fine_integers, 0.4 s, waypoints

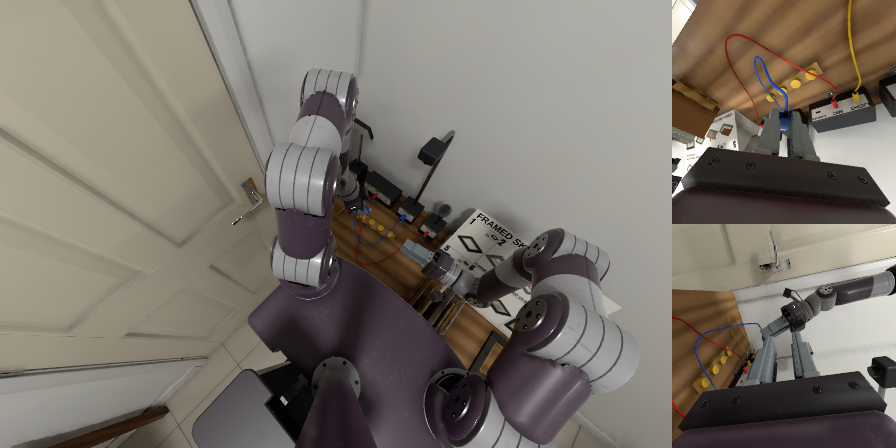R 324 66 250, -9 100 -1, 0 1 100, 24. L 370 263 181, 30 -30 -91, 70 71 0, 16. Base. Camera -11 44 932, 33 30 -90, 67 -74 0
32417,6619,24962,1055,-21852,-21619,2425,36993,26283,18097,10314,25274,-2332,1575,0,0,0

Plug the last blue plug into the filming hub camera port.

31333,1623,26830,105,-22219,-22147,2425,39945,26347,15542,7293,26167,-1606,0,5,1,-8
